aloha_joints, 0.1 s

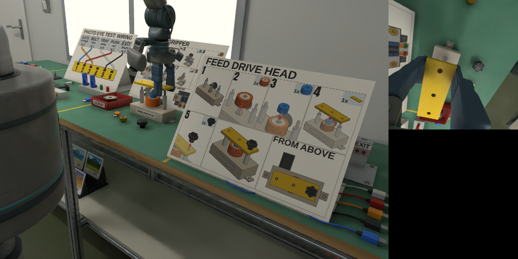R joints -2 47 103 0 30 -89, 581 20 108, 0 0 -100, -100 -1 0, 52. Torso joints 306. Base. Camera -149 -643 364, 77 53 -37, 59 -81 6
[-0.035, 0.816, 1.794, 0.002, 0.524, -1.549, 0.58, 0.306, 0.000, 0.000, 0.000]

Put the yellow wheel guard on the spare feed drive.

[-0.031, 0.819, 1.792, 0.019, 0.523, -1.568, 0.47, 0.306, 0.000, 0.000, 0.000]
